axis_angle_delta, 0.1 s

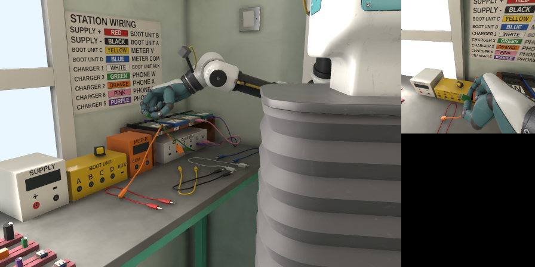R 440 -285 193, 38 47 -79, 85 -51 10, 2, tips 18 34 106, 19 57 108, 7 44 66, -10 42 59, -21 41 53. Base. Camera 169 580 361, 14 -96 -23, -99 -15 0

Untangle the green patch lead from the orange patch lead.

position: 0.0 0.0 0.2; rotation: 0.75 -0.66 -0.02 0.7; gripper: 0.0; thumb: 0.0 0.3 -0.1; index: 0.1 -0.4 -0.2; middle: 0.0 0.0 0.0; ring: 0.0 0.0 0.0; little: 0.0 0.0 0.0
